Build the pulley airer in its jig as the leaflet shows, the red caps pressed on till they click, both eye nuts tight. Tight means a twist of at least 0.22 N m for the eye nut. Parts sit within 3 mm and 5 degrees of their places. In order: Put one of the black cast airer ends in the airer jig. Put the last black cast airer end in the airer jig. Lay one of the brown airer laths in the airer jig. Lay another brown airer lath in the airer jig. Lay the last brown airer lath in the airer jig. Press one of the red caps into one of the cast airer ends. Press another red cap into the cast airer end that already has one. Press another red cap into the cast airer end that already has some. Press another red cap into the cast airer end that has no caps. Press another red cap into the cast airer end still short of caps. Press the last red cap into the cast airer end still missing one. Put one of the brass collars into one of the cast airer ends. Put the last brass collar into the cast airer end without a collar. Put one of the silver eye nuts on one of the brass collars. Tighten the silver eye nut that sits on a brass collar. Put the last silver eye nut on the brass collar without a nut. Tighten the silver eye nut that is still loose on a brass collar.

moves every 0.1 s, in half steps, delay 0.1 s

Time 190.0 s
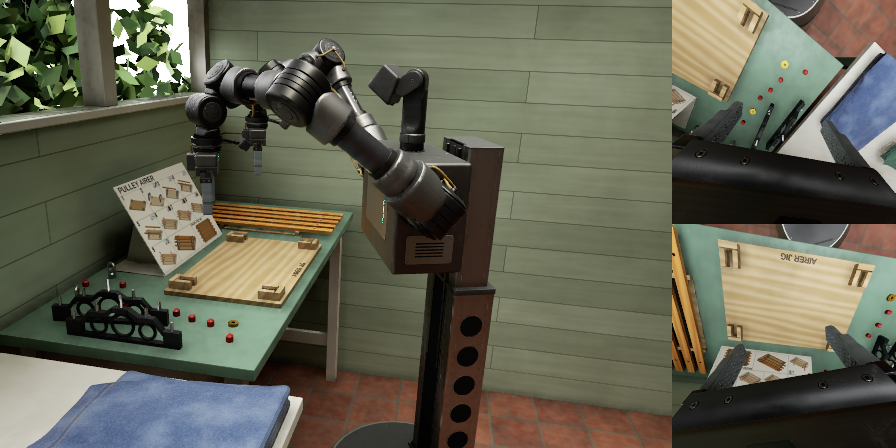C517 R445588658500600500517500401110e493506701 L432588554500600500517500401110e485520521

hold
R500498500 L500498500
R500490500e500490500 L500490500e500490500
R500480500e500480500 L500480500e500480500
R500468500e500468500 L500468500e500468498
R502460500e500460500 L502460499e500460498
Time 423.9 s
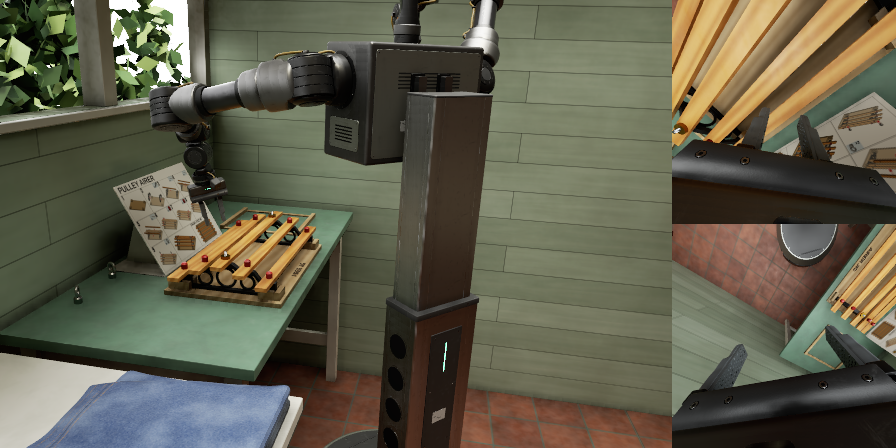C517 R557524720500600500417500444110e615442694 L410630654520598509411522460040e400538595

L405496391507460487500
L408498394509460488500
L414500402509464490500
L429504417506470491500
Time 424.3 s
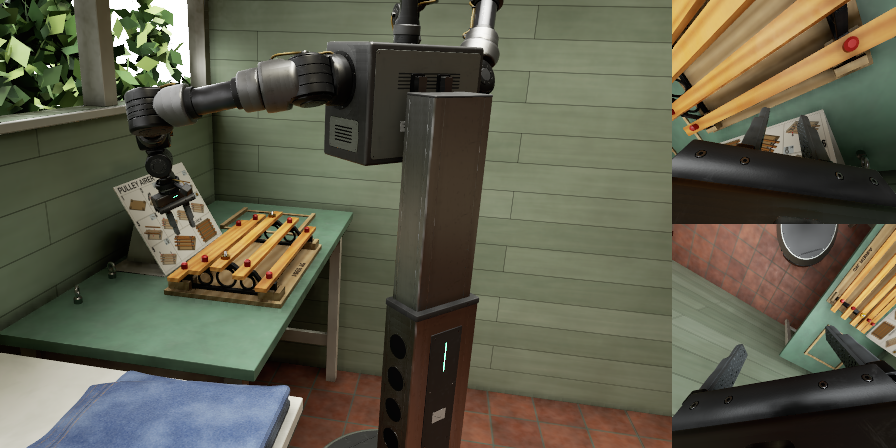C517 R557524720500600500417500444110e615442694 L392630633524595519427531439040e395537570

L446502440505478495500
L471502468503488497500
hold
L498500500
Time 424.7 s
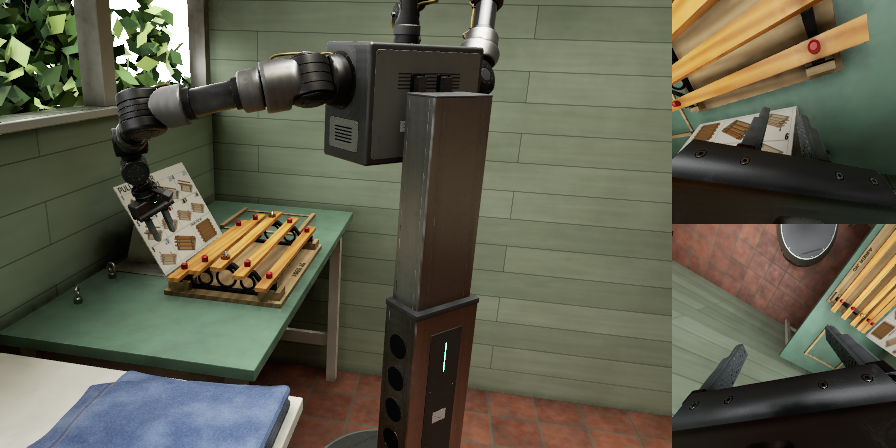C517 R557524720500600500417500444110e615442694 L383630623525593526436535432040e395536559

hold
hold
hold
hold
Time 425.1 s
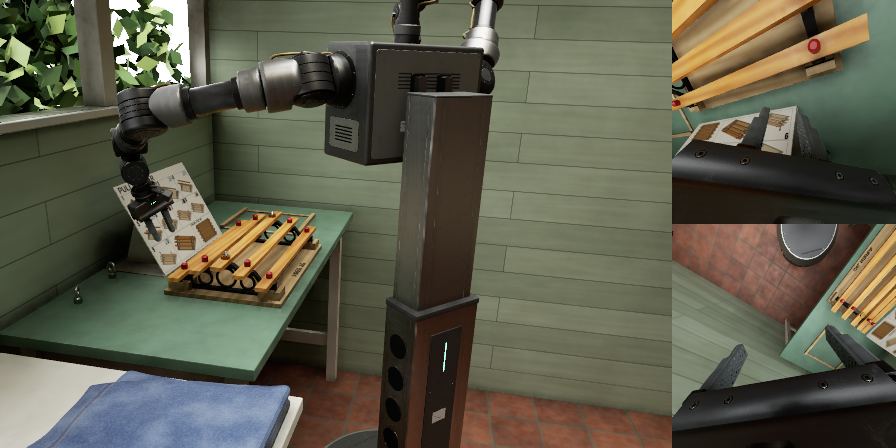C517 R557524720500600500417500444110e615442694 L383630623525594525436535431040e395536559

hold
hold
B501500501
B509500507
L500500498 B523500518
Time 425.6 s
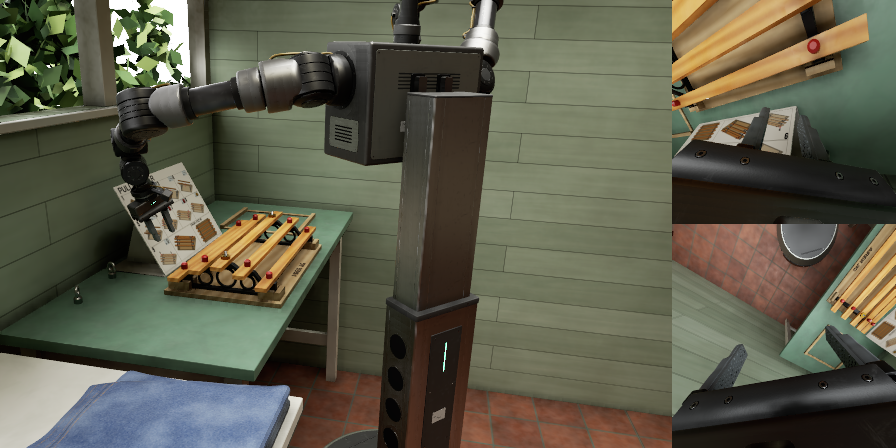C517 R557524720500600500417500444110e615442694 L383630623525594525436535431040e395536559

B538501530
R485504511 B550502538
L490508506 B557502543
B558502543
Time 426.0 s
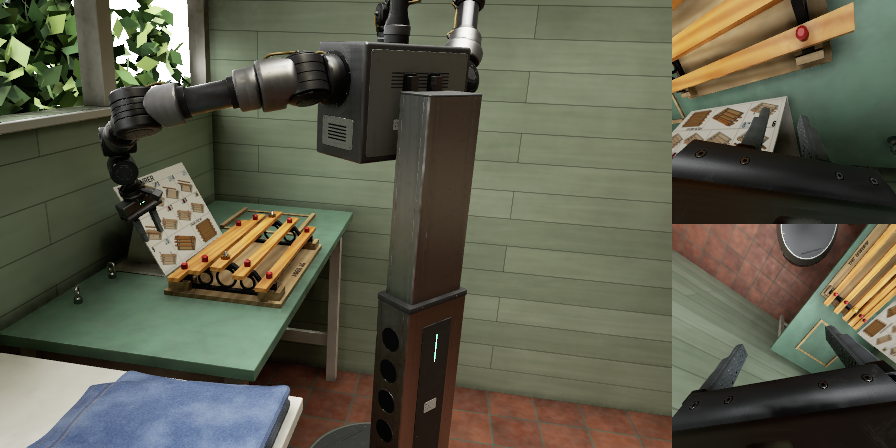C517 R539524730499600500422500437110e598442710 L373630619522594528442535426040e390536556

B551501539
B540501532
B525500521
L508494494
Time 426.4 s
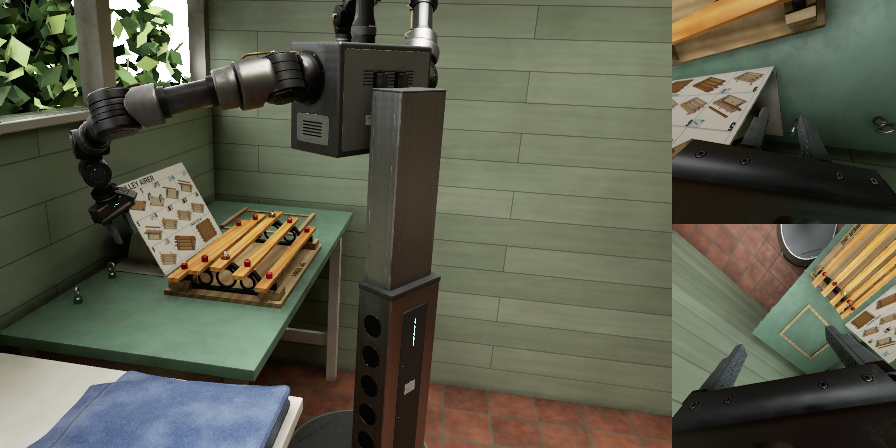C517 R507525747501600500430500429110e571442732 L356631617520594529451535420040e381536556

R514496495 L508496500
R513498497
hold
hold
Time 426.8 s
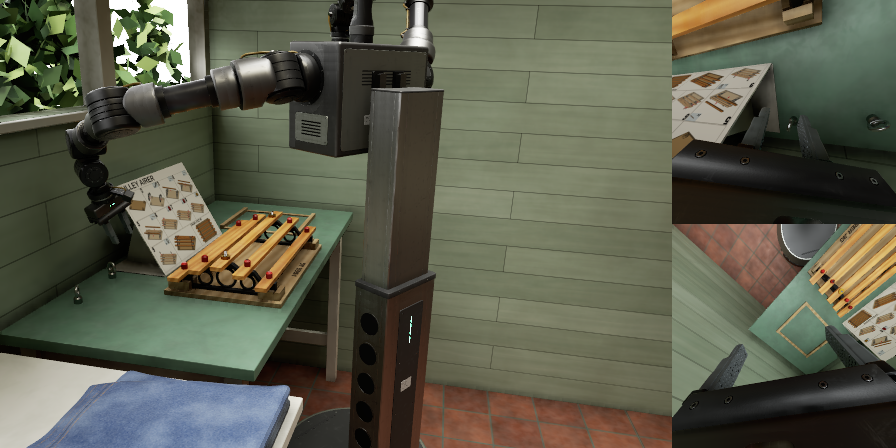C517 R506524747500600500431500428110e568442734 L356630615519594530452535420040e380537555

hold
hold
L500498498
hold
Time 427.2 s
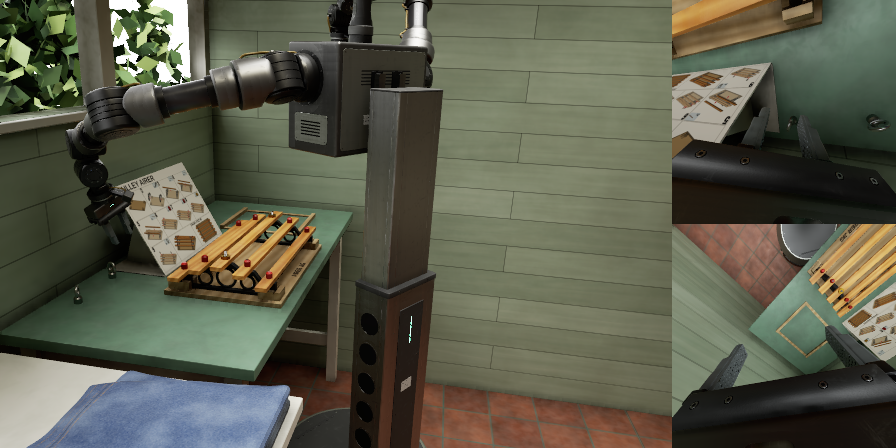C517 R504525747500600500431500428110e568442734 L355631616519594530452535420040e380537555

hold
hold
L483518512500490500500
L468536523502478499500
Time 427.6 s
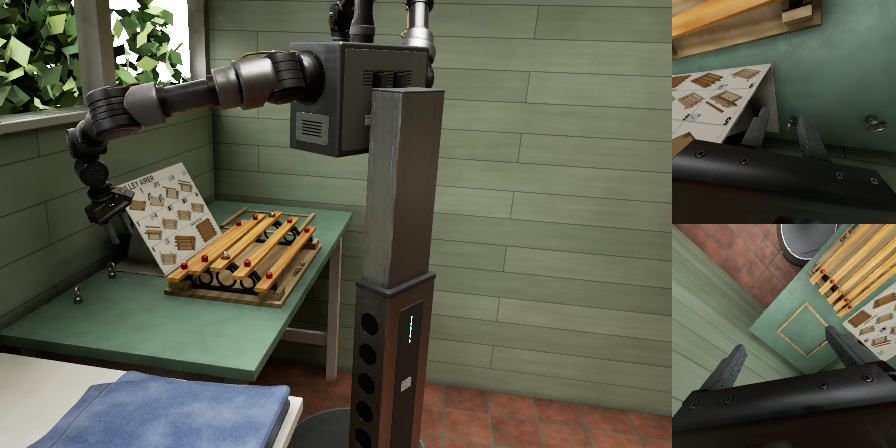C517 R505524747500600500431500428110e568442734 L356630615519594530452535420040e380536555

L450558539502466499500
L439568549502458499500
L441568548500460502500
L454556536497468503500
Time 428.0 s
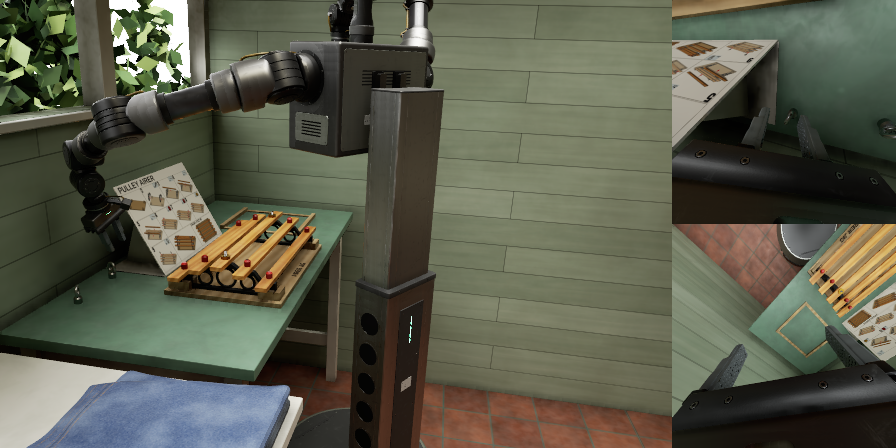C517 R505524747500600500431500428110e568442734 L347640622514593534469537412040e380544565

L473540520497482503500
L488522507
L498512500500498502500
L500508498
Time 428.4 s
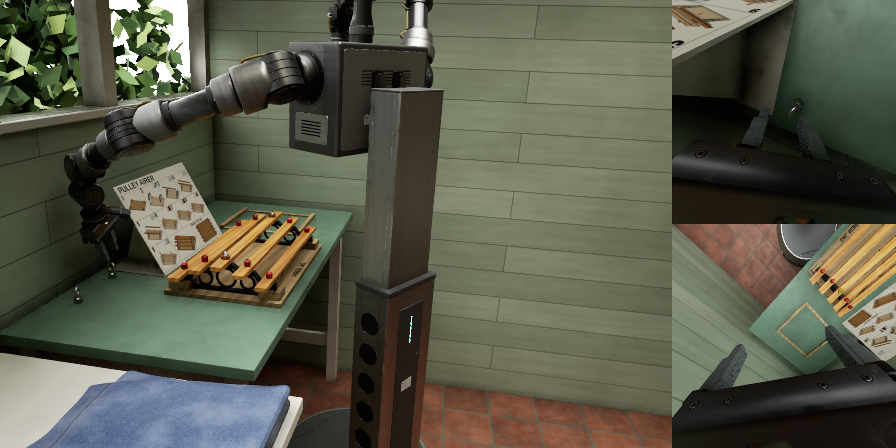C517 R505525747500600500431500428110e568442734 L341648627508594535481535408040e381550575

hold
L500502502
hold
L500500502
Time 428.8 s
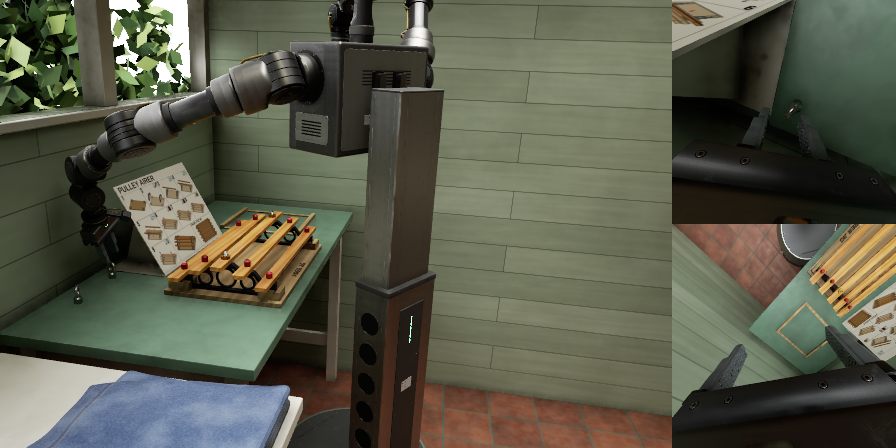C517 R505524747500600500431500428110e568442734 L341649626507594535482535408040e381551575

hold
hold
hold
hold
L502522500
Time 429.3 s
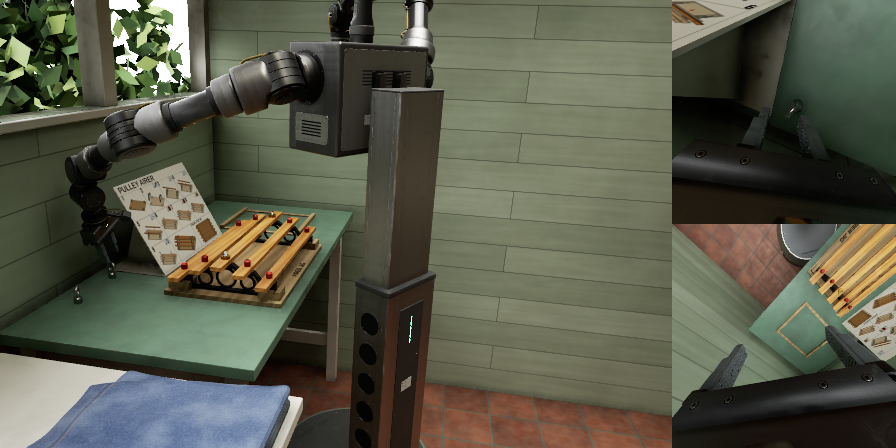C517 R505524747500600500431500428110e568442734 L341649627507594535482535408040e381551575

L501546502
L503560503
L503554503
L502534500
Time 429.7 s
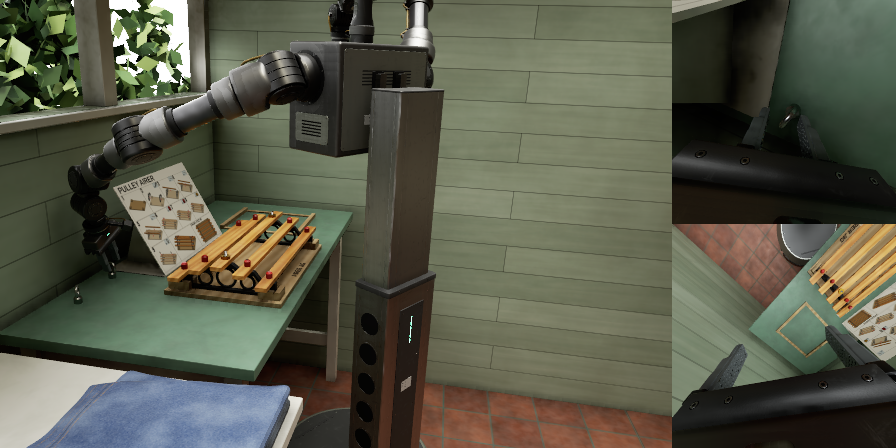C517 R505524747500600500431500428110e568442734 L341657627507594535482535408040e383555581

L502516500
L500502500
L500500498500500500460
hold
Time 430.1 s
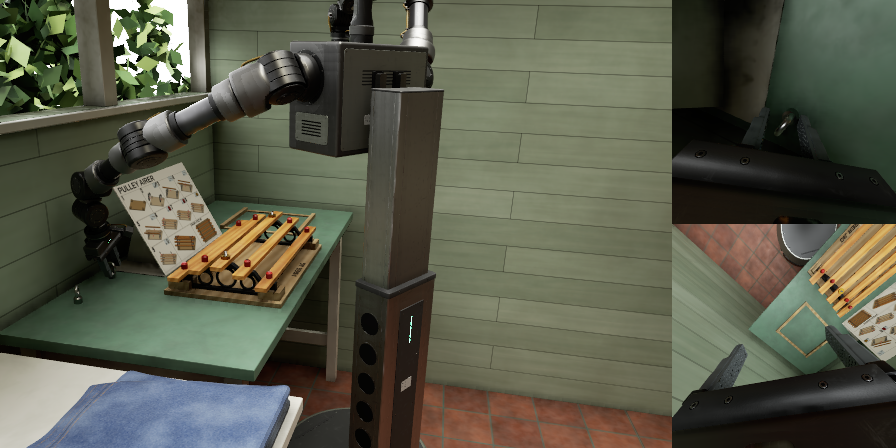C517 R505524747500600500431500428110e568442734 L342661627507594535482535408040e385559585

hold
hold
hold
hold
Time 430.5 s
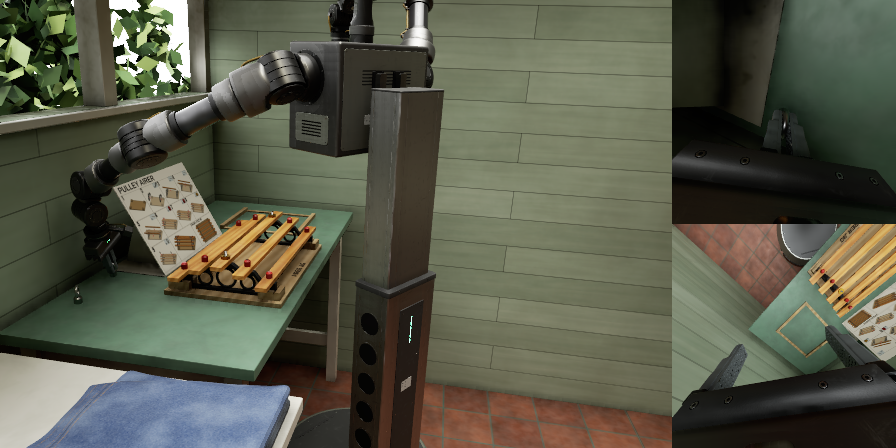C517 R505524747500600500431500428110e568442734 L341660627507593535482536408008e385558585

hold
hold
L503486497
L510468492502502499500
L534448479504512499500
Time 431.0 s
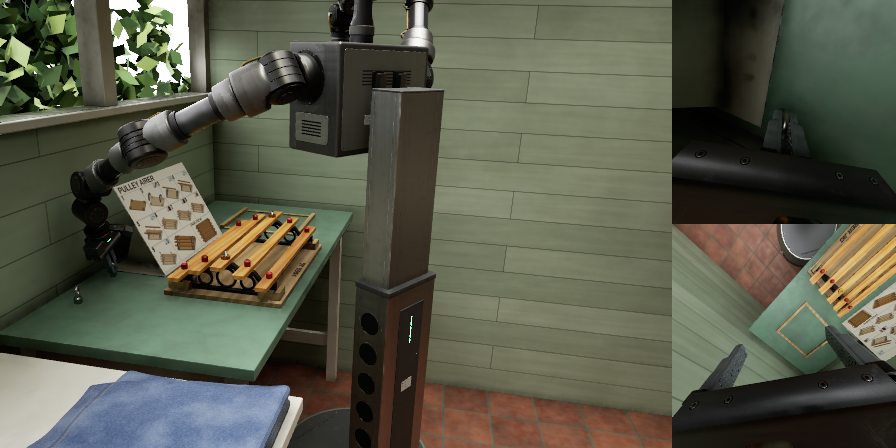C517 R505524747500600500431500428110e568442734 L342660627507594534482535408008e385558584

L564436464507526497500e490448378
L597424457507542497500e494436371
L617418466507554497500e496434396
L629424492502566499500
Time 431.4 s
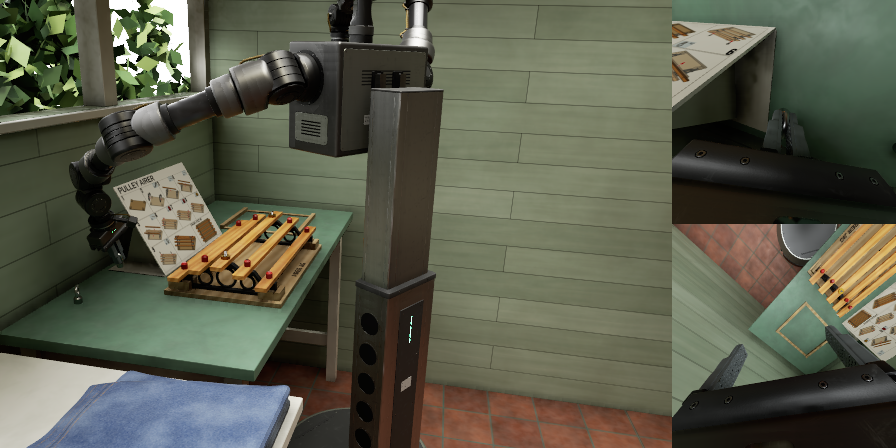C517 R505524747500600500431500428110e568442734 L352649621513593536469538413008e382549563

L632432517498574500500
L627444545496580501500
L619452563493580504500
L615460579494580507500
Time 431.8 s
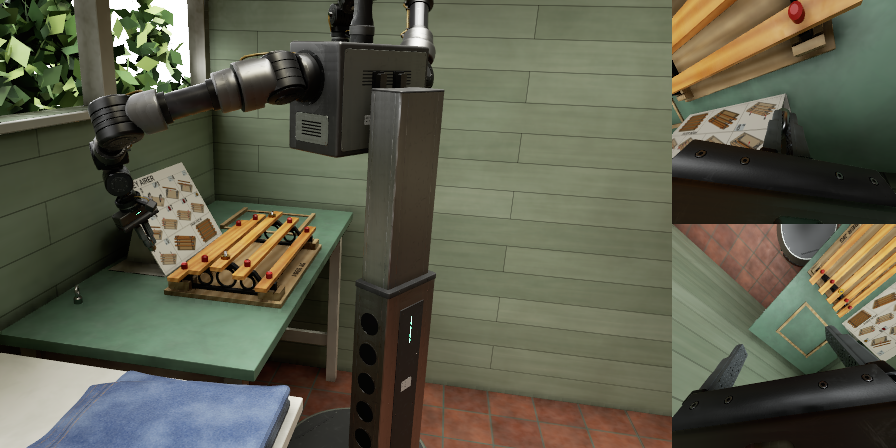C517 R505524747500600500431500428110e568442734 L376636623526593527433538436008e381541556

L611462586494580509500
L608466591495582511500e486492638
L604468597497582514500e492478656
L600474600499578514500e503470667
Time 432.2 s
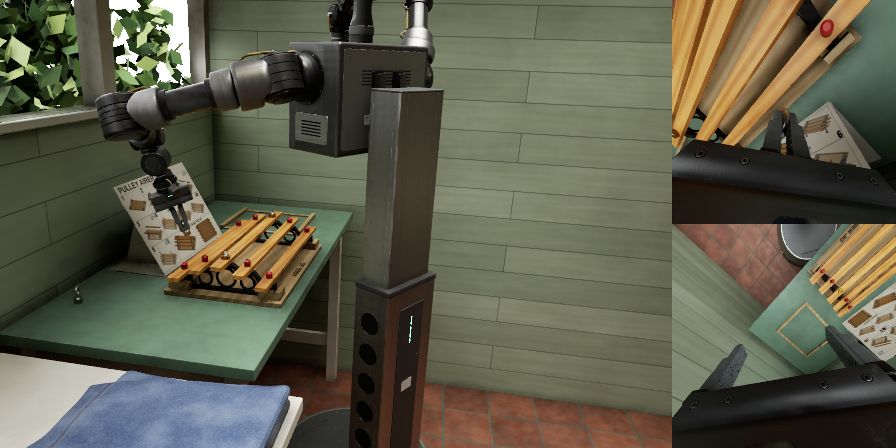C517 R505524747500600500431500428110e568442734 L397629638530595508408531477008e378540576

L595480603501576515500e518456677
L593480602503576515500e535460675
L593478602505578515500e552456673
L592478604507578514500e567456666
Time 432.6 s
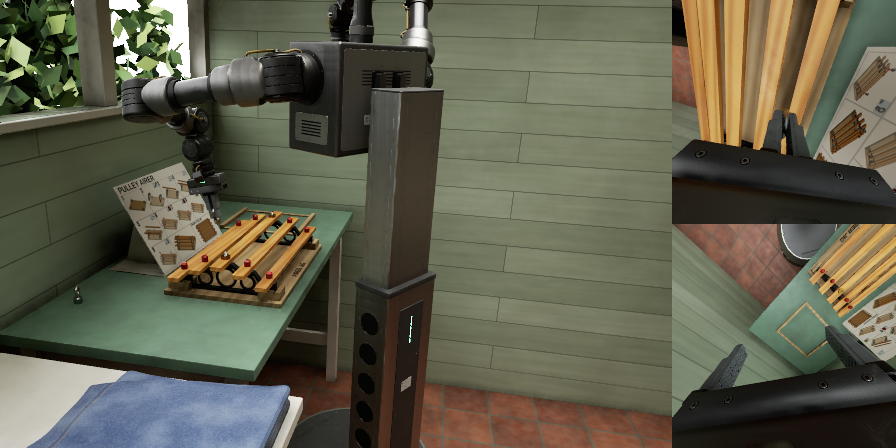C517 R505524747500600500431500428110e568442734 L415625657521598494406521527008e381533609

L588478607507576512500e579460652
L587482611510574511500e589472636
L588486613512576509500e598476626
L590492616514578510500
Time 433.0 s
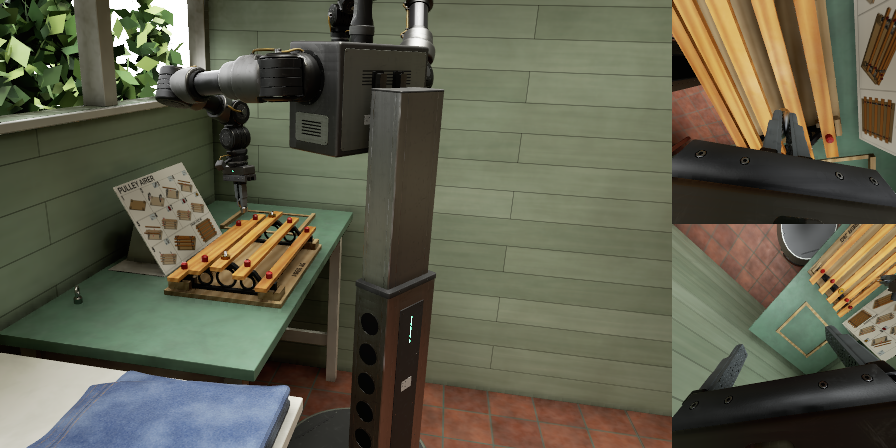C517 R505524747500600500431500428110e568442734 L432621677509599491430512570008e395526638

L586494613515574508500
L575496598513564505500
L557500573510548502500
L530504540506528501500
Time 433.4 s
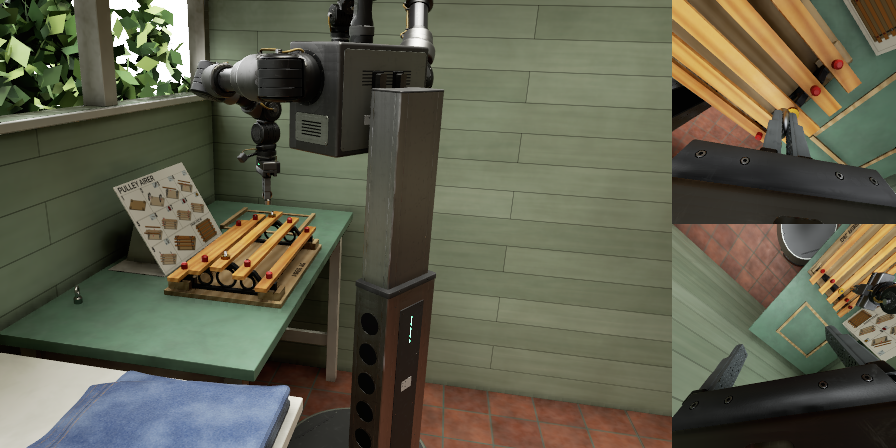C517 R505524747500600500431500428110e568442734 L449620699501600497471503596008e415523658

L511508515
L500510502
L499508498
L499506498
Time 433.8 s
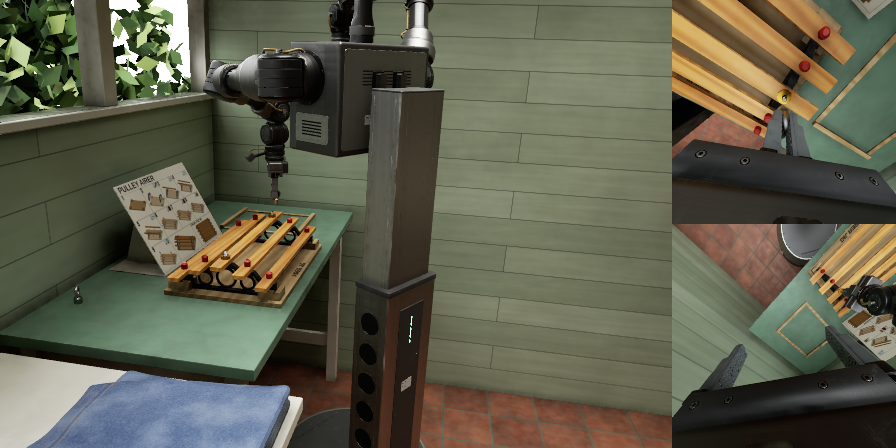C517 R505524747500600500431500428110e568442734 L453621704500600500483500599008e420524661

L500504498
hold
L500502500
hold
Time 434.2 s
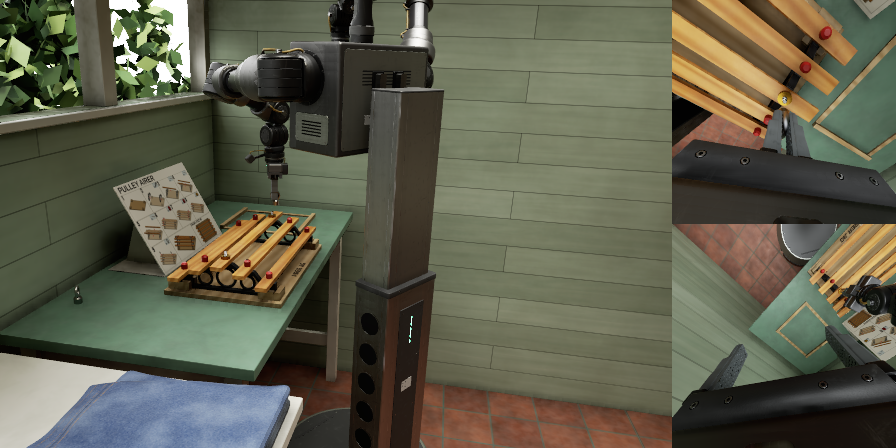C517 R505524747500600500431500428110e568442734 L453622704500600500483500599008e420524661

hold
hold
hold
L490508498
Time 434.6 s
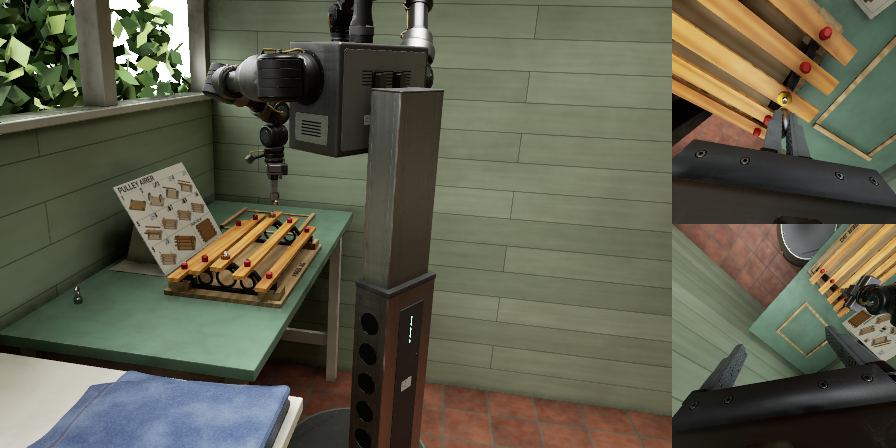C517 R505524747500600500431500428110e568442734 L453622704500600500483500599008e420525661

L481518495
L481526495
L490526498
L499524498
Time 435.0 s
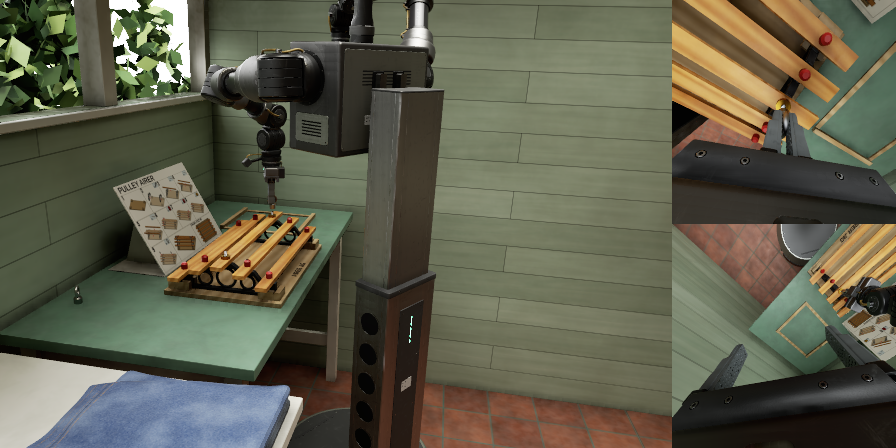C517 R505524747500600500431500428110e568442734 L450626703500600500483500599008e419526660

L502518499
L502510500
hold
hold
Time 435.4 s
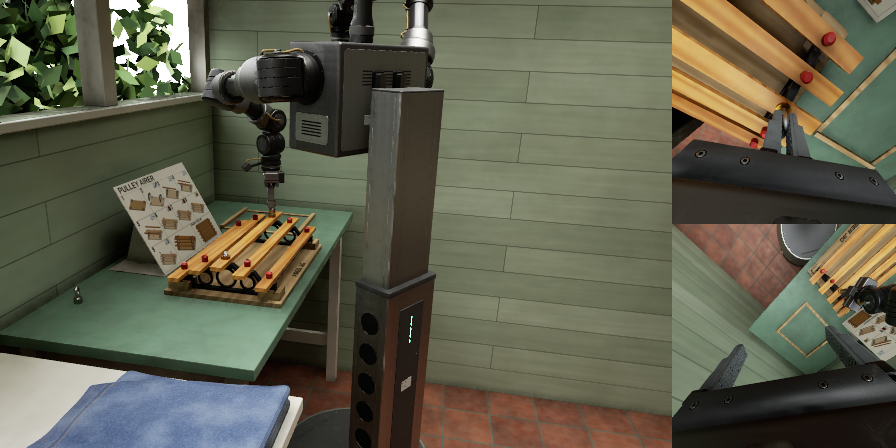C517 R505524747500600500431500428110e568442734 L450629703500600500483500599008e419529660

hold
L502504500
L502508500500508500500
L502506499500546500500
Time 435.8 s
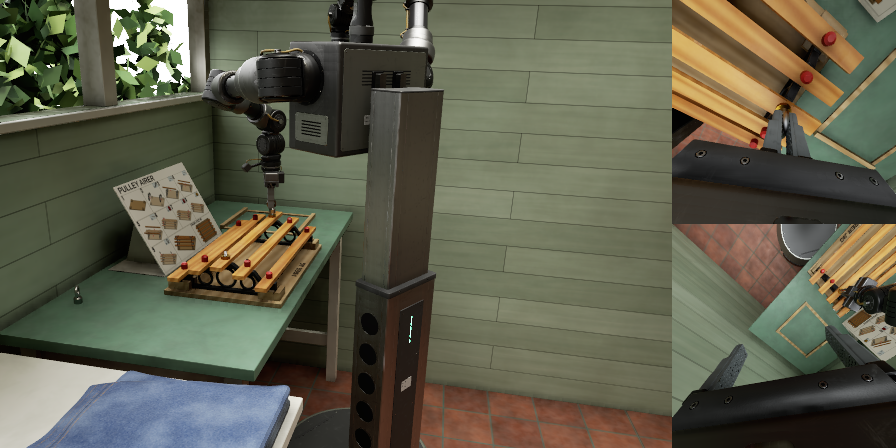C517 R505524747500600500431500428110e568442734 L450629703500600500483500599008e420529660

L502508500502590500500
L502508499500618498500
L502508499498626500500e509484506
L501508496498628500500e507492506
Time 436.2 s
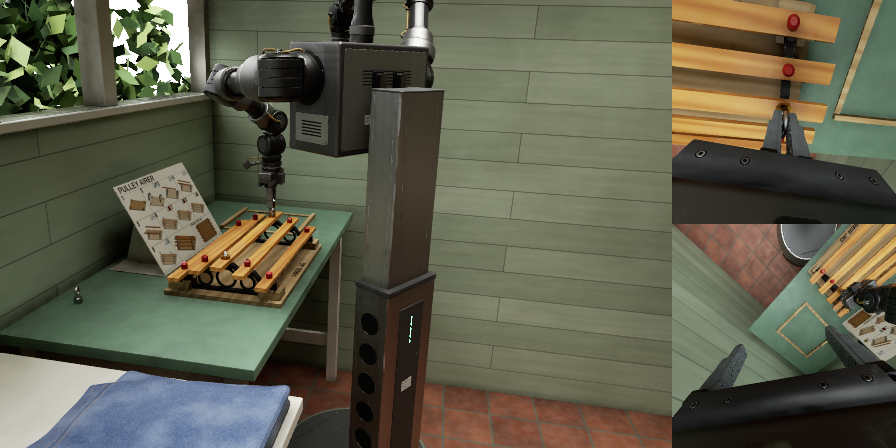C517 R505524747500600500431500428110e568442734 L450629704499600501539499592008e421526661

L501508496498630500500e503502503
L499508494498628500500e501506502
L497508493496630501500e500510498
L496506493498628501500e501506502
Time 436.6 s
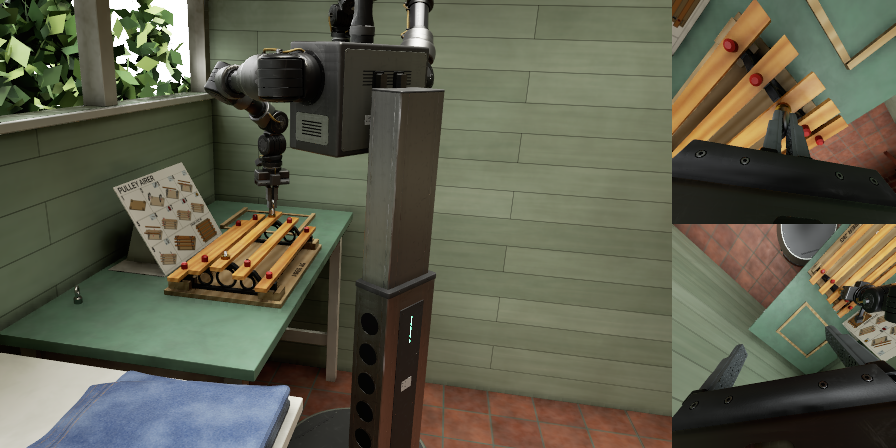C517 R505524747500600500431500428110e568442734 L451629704500600502595500532008e422525662

L496506493498622501500e501506502
L493506494498582501500
L493506494498538501500
hold
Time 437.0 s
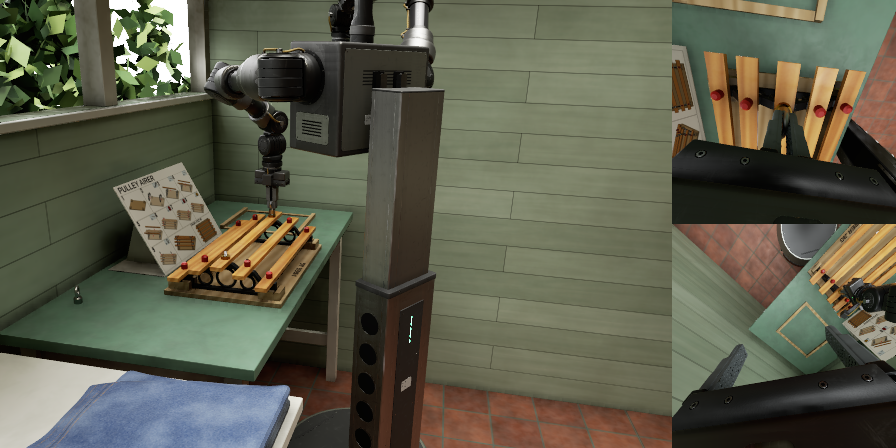C517 R505524747500600500431500428110e568442734 L451630704500600502594500467008e421525662

hold
L498500500500500500500
hold
hold
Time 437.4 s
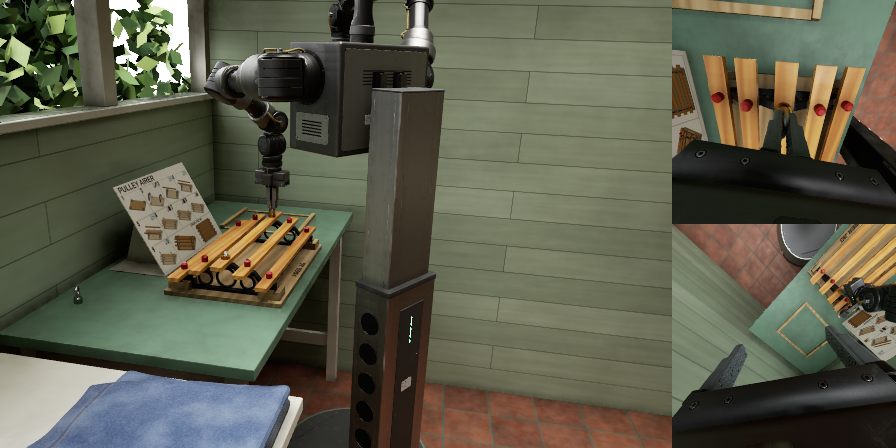C517 R505524747500600500431500428110e568442734 L451630704501600502594500466008e421525662

hold
L500500500
hold
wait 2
L500500498500500500534
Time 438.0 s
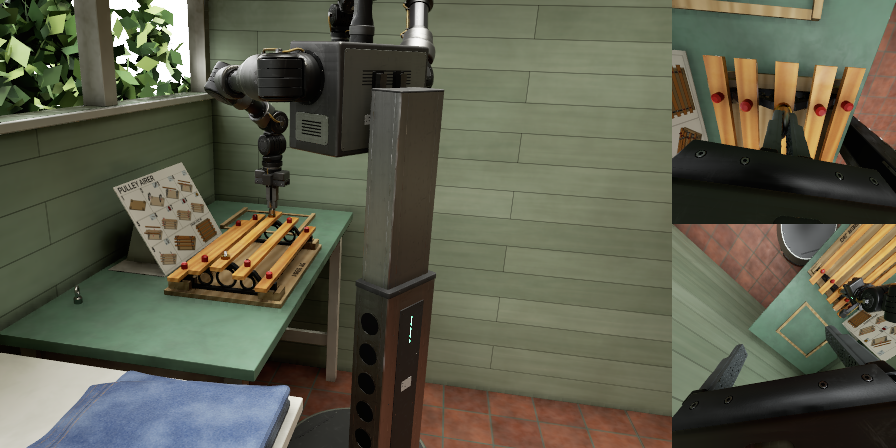C517 R505524747500600500431500428110e568442734 L451630704500600501594500466008e422525662

hold
hold
hold
hold
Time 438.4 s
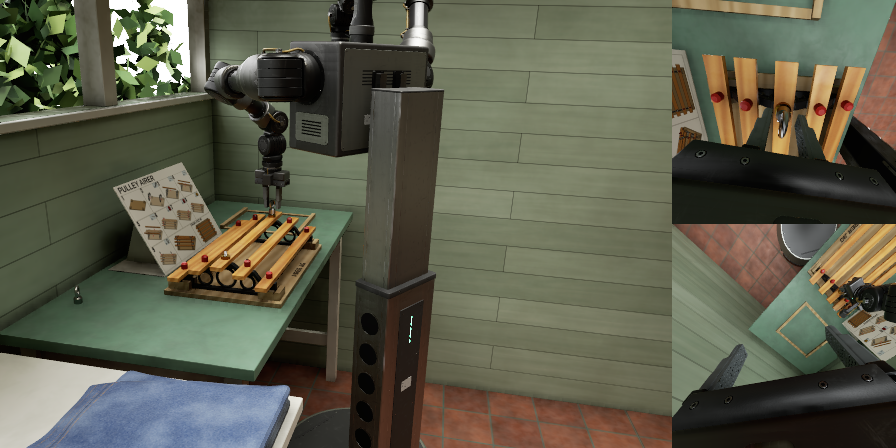C517 R505524747500600500431500428110e568442734 L451630704500600501594500466041e422525662

L489496493
L471490483498500501500
L458488476498490501500
L457492473498476501500
